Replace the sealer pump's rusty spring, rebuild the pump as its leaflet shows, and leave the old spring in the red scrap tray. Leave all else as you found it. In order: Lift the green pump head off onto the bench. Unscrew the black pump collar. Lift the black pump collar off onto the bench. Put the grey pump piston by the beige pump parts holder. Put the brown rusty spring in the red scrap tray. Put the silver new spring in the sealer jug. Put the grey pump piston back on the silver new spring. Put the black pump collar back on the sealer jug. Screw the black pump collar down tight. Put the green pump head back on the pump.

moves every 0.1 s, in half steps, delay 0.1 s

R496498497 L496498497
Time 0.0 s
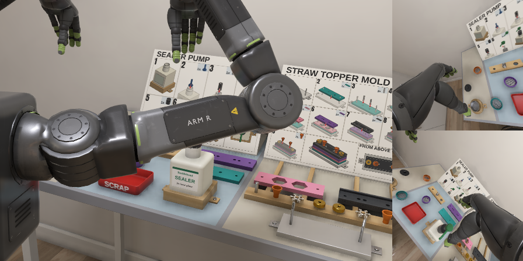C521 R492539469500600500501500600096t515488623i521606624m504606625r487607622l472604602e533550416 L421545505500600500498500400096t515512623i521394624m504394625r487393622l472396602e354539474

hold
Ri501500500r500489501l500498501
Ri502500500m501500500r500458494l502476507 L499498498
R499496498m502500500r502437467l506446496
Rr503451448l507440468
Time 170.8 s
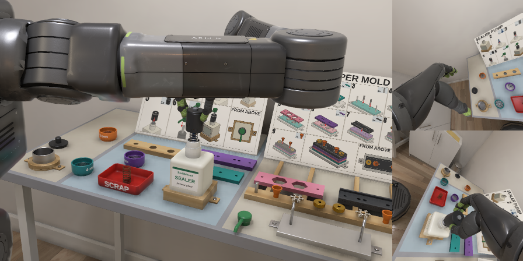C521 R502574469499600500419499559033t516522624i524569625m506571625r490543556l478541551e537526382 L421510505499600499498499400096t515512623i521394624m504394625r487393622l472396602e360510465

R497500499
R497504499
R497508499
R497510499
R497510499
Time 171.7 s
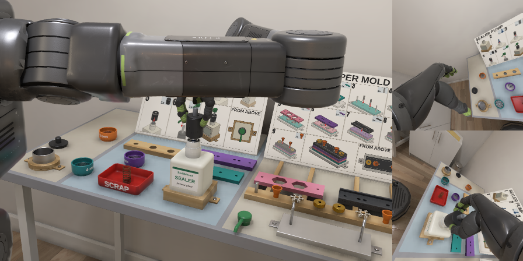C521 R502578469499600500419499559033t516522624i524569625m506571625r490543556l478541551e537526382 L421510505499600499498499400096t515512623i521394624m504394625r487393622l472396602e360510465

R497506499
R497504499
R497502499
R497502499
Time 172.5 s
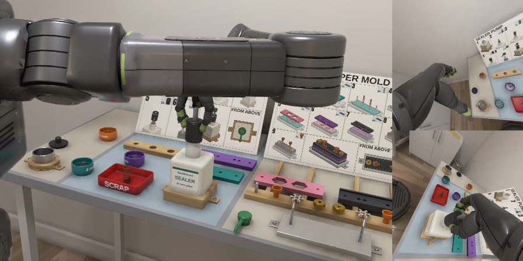C521 R502581469499600500419499559033t516522624i524569625m506571625r490543556l478541551e537526382 L421510505499600499498499400096t515512623i521394624m504394625r487393622l472396602e360510465

R498502501
R497498499t501523494i498488497m500488496
Rt501524494m500487496
hold
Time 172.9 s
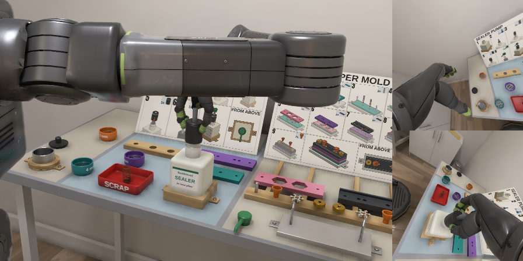C521 R502581469499600500419499559033t516522624i524569625m506570625r490543556l478541551e537526382 L421510505499600499498499400096t515512623i521394624m504394625r487393622l472396602e360510465

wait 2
R500498500
R500498500500504500500t500520495i498490497m500490496
R500498500500518500500m500489496
R498500501500532500500t501523494i498488497m500488496
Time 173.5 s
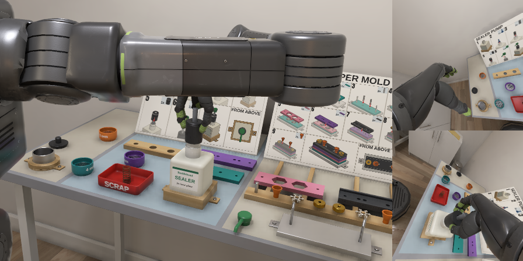C521 R502581469499600500422499562033t515522624i524569625m507571625r490543556l478541551e537525381 L421510505499600499498499400096t515512623i521394624m504394625r487393622l472396602e360510465

R500500500500540500500t502526493i498487497m499486495
R500500500500540500500t502528492i498486496
R500500500500540500500m499485495
R500500500500540500500
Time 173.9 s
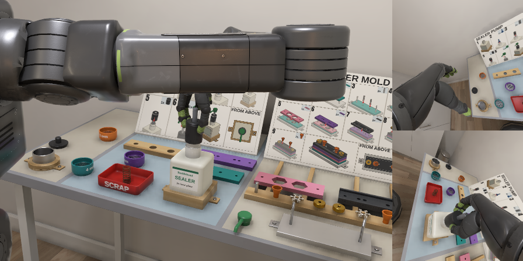C521 R502581469499600500441500581033t515522624i524569625m506570625r490543556l478541551e536522377 L421510505499600499498499400096t515512623i521394624m504394625r487393622l472396602e360510465

R500500500500540500500
R500500500500540500500
R500500500500540500500
R500500500500540500500
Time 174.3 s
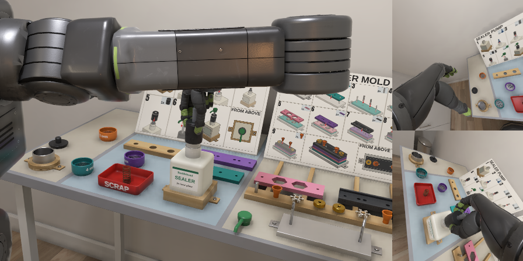C521 R502581469499600500465499594032t515522624i524569625m506570625r490543556l478541551e536520374 L421510505499600499498499400096t515512623i521394624m504394625r487393622l472396602e360510465

R500500500499540498500
R500500500499540498500
R500500500500540500500
R499500498500536500500
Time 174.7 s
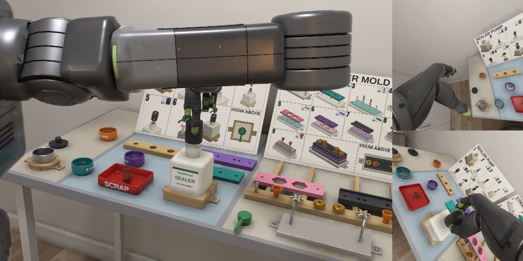C521 R502581470499600500492500600032t516522624i524569625m506570625r490543556l478541551e536519374 L421510505499600499498499400096t515512623i521394624m504394625r487393622l472396602e360510465

R499500498500522500500
hold
hold
R499500498499516498500
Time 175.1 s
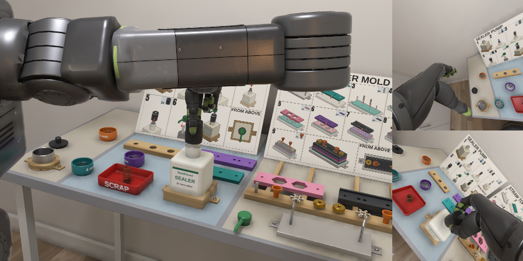C521 R502581470499600500501500600032t516522624i524569625m506570625r490543556l478541551e536519375 L421510505499600499498499400096t515512623i521394624m504394625r487393622l472396602e360510465

R499500498499530498500
R499500498500538500500
R499500498500540500500
R499500498500540500500
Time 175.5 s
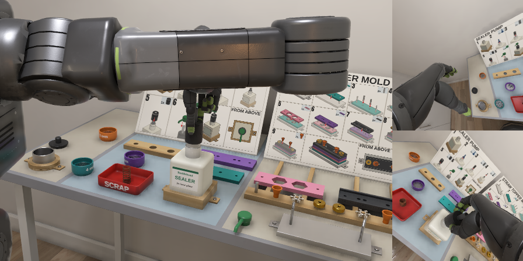C521 R502581470499600501524499597032t516522624i524569625m506570625r490543556l478541551e536521377 L421510505499600499498499400096t515512623i521394624m504394625r487393622l472396602e360510465

R499500498499540498500
R499500498499540498500
R499500498499540498500
R499500498500540500500
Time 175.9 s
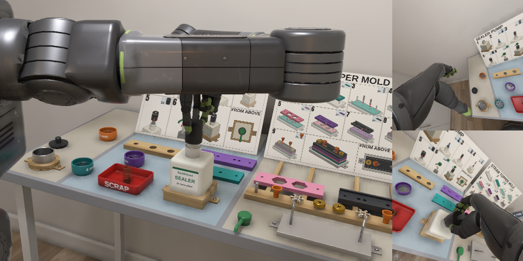C521 R502581470500600501550499587032t516522624i524569625m506570625r490543556l478541551e537526384 L421510505499600499498499400096t515512623i521394624m504394625r487393622l472396602e360510465

R498500496500540500500t500528492
R498500496500540500500
R498500496497540499500
R498500496497540499500
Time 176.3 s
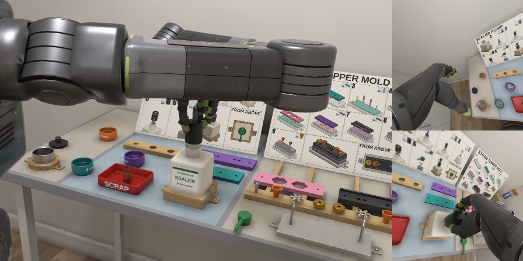C521 R502581470500600501572499570032t515522624i524569625m506570625r490543556l478541551e537532392 L421510505499600499498499400096t515512623i521394624m504394625r487393622l472396602e360510465

R498500496497538499500
R500500496499524498500
hold
hold
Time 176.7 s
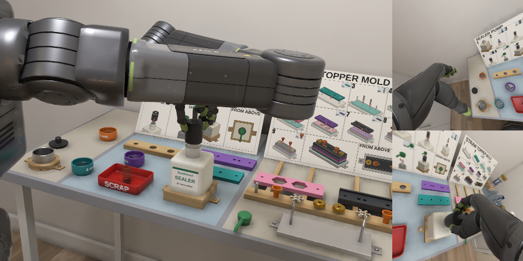C521 R503581470500600501583499556032t515522624i524569625m506570625r490543556l478541551e536536398 L421510506499600499498499400096t515512623i521394624m504394625r487393622l472396602e360510465

R498498496500500500500
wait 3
Rt502524493i499489497m500487495
Rt501510498i499495499m500495498
Rt500499500i500501500m500501500
hold
Rt500499500i500502500m500501500
Rt500498500i500502500m500502500
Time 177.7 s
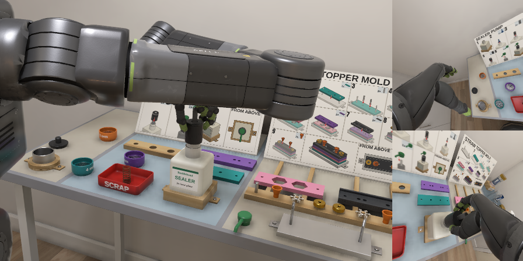C521 R503581470500600501583499556037t515519624i524571625m506573625r490543556l478541551e536536398 L421510505499600499498499400096t515512623i521394624m504394625r487393622l472396602e360510465

Rt500496500i499504500m500504500
Rt500491500i499510500m500509500r500500503l501498503
R497496499i500510500m500509500r500498506l500498505
Rr500496505
Rr500498505
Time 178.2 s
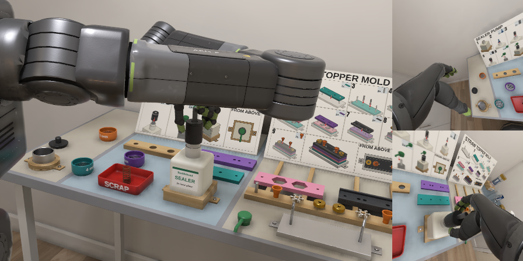C521 R503581470500600501583499556055t515511624i524581625m506582625r490542560l478539555e536536398 L421510505499600499498499400096t515512623i521394624m504394625r487393622l472396602e360510465

Ri500501500r500499504l501500502
R497498499500498500500r500501503
R497500499500470500500r500500502l500500502
R498502496500434500500l500500502
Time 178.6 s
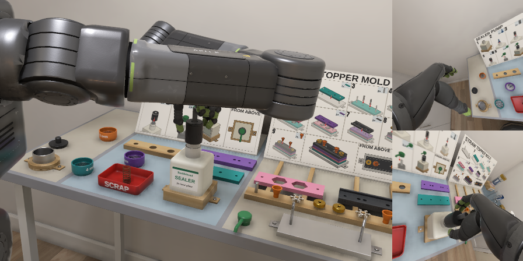C521 R502581470500600501582499557058t515510624i524583625m506583625r490540565l479539557e536535396 L421510505499600499498499400096t515512623i521394624m504394625r487393622l472396602e360510465

R500500496500410500500
R497496495500404500500
R498496496500404500500
R497498499500406500500
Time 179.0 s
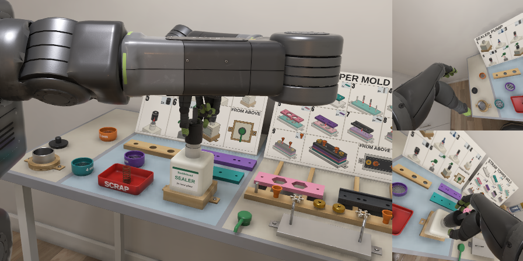C521 R502582470500600500536500593058t515510624i524583625m506583625r490540566l479539559e536522379 L421510505499600499498499400096t515512623i521394624m504394625r487393622l472396602e360510465

R498498501502412499500l500500501
R500496500503418501500
R500496500503424501500
R501496502501424502500
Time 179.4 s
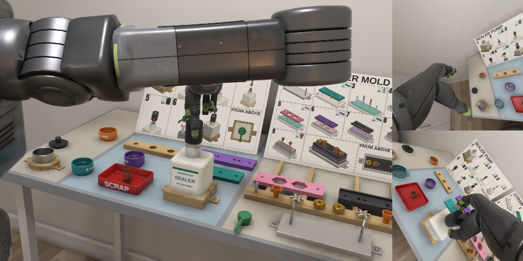C521 R502582469501600500477500597058t515510624i524583625m506583625r490540566l478539560e535517375 L421510505499600499498499400096t515512623i521394624m504394625r487393622l472396602e360510465

R498496501500424500500
R498496501502418499500
R496498500502410499500
R496498500500404500500
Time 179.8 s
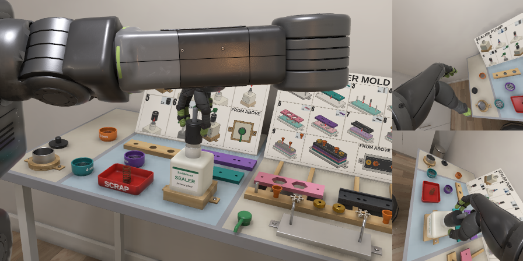C521 R502582469501600501431500572058t515510624i524583625m506583625r490540566l478539560e537523380 L421510505499600499498499400096t515512623i521394624m504394625r487393622l472396602e360510465

R496498500500402500500
R497498499500402500500
R497498499499402498500
R499498498499404498500
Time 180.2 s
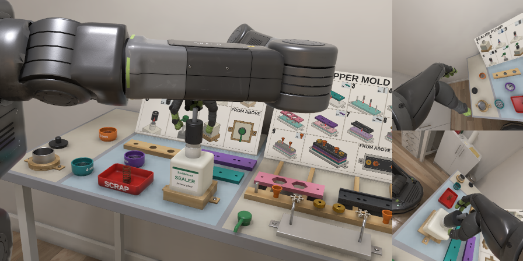C521 R502582469500600501401499513058t515510624i524583625m506583625r490540566l478539560e536534396 L421510505499600499498499400096t515512623i521394624m504394625r487393622l472396602e360510465

R499498498499404498500e478540591
R499498498498404496500
R497498499500402496500
R497498499500412496500e477500564
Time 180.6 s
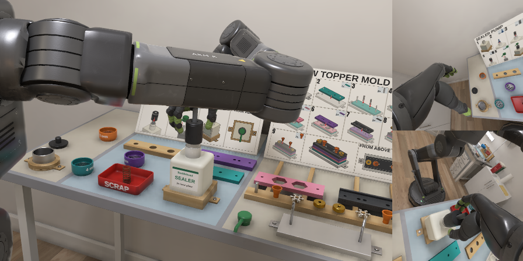C521 R502581469499600501414500449058t515510624i524583625m506583625r490540566l478539560e531541412 L421510506499600499498499400096t515512623i521394624m504394625r487393622l472396602e360510465

R499498498498426496500e486466546
R501496497498436496500e491444534
R500498496499450498500t500502500i500499500m501499500e492448524
R503498496500472500500t500508500i500496500m500496500r500500499l501500499
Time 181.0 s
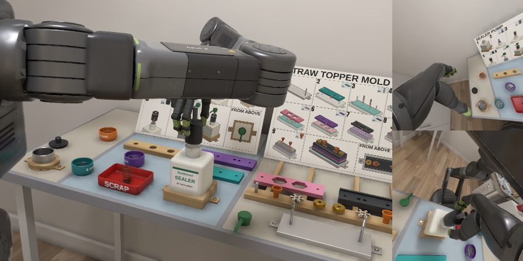C521 R502581469500600501450500414058t515510624i524583625m506583625r490540566l478539560e529533420 L421510505499600499498499400096t515512623i521394624m504394625r487393622l472396602e360510465

R504498498t500502500i500499500m500499500r500501500l501500500
hold
Ri500501500m500501500r500500501
hold
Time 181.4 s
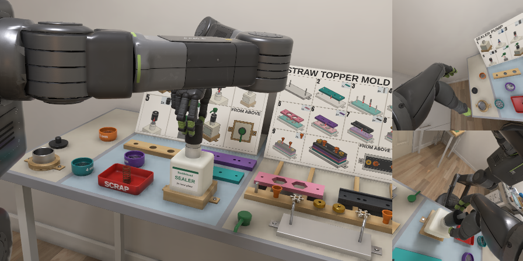C521 R503582469499600500456500410053t515513624i524581625m506582625r490540566l479539560e529532421 L421510505499600499498499400096t515512623i521394624m504394625r487393622l472396602e360510465

hold
hold
hold
R498496496
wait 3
Rt500505500i500495500m500495500
hold
Rt500505500i500495500m500495500
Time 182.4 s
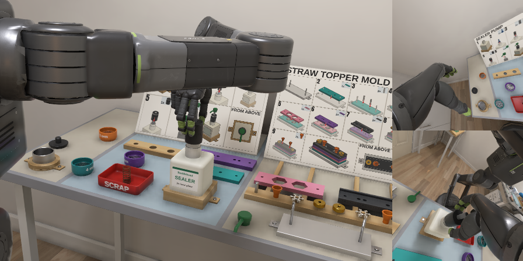C521 R503581469499600500456500410049t515515624i524579625m506579625r490540566l479539560e529532420 L421510505499600499498499400096t515512623i521394624m504394625r487393622l472396602e360510465

Rt500504500i500495500m500495500
R496498497t500504500i500495500m500495500
Rt500504500i500495500m500495500
Rt500504500i500495500m500495500
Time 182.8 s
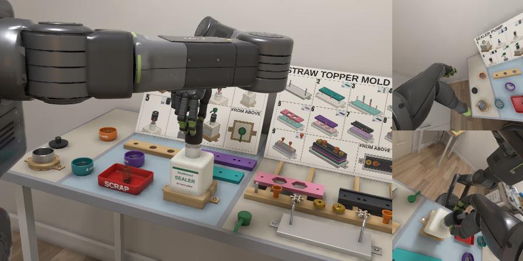C521 R503581469499600500456500410038t515520624i524573625m506573625r490540566l479539560e529532420 L421510505499600499498499400096t515512623i521394624m504394625r487393622l472396602e360510465

Rt500499500i500499500m500499500
R499498498t501512498i499495499m500495498r500500499l500500499
Rt502525493i498489497m500489496r500500497l500500497
Rt503535487i498483495m500483493
Rt503533488r500500497l501500497
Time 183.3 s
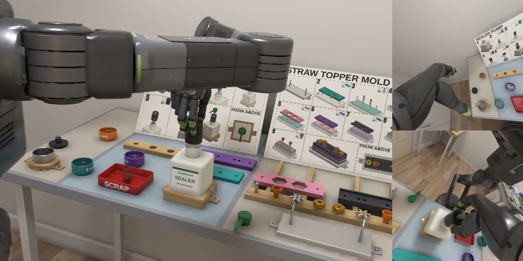C521 R503581469499600500456500410033t515523624i524571625m506571625r490540564l479539557e529532420 L421510506499600499498499400096t515512623i521394624m504394625r487393622l472396602e360510465

Rt504534488i498482495m499482493r500500497
Rr500500497l501500498
Rr500500497l500500498
hold
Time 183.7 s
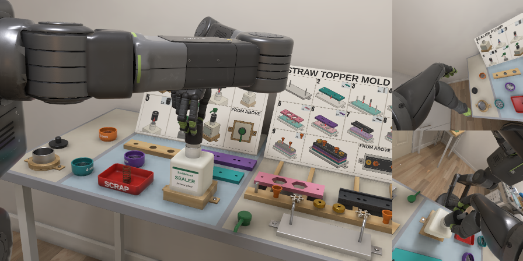C521 R503581469499600500456500410032t515523624i524570625m505571625r490540560l479539554e529532420 L421510505499600499498499400096t515512623i521394624m504394625r487393622l472396602e360510465

Rr500501497l500500498
R496496497500504500500
R498496496500524500500
R498498496500550500500r499501499l500501499e512494476
R498498496500566500500
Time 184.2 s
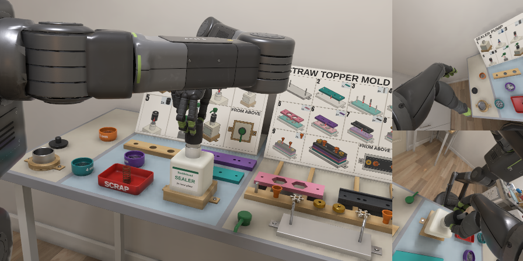C521 R503581469500600500443500418032t515523624i524570625m505571625r490541557l479540553e530532418 L421510506499600499498499400096t515512623i521394624m504394625r487393622l472396602e360510465

R499498498500572500500
R499498498500572500500r500501499l500501499
R499498498500572500500
R497498499500570500500
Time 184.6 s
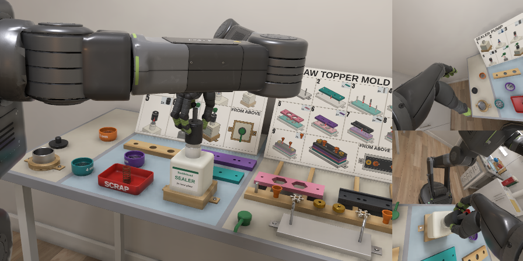C521 R503582469500600500411500455032t515523624i524570625m505571625r490542556l478541551e533531409 L421510505499600499498499400096t515512623i521394624m504394625r487393622l472396602e360510465

R497498499500570500500
R499498498500570500500
R499498498502572499500
R499498498502572499500
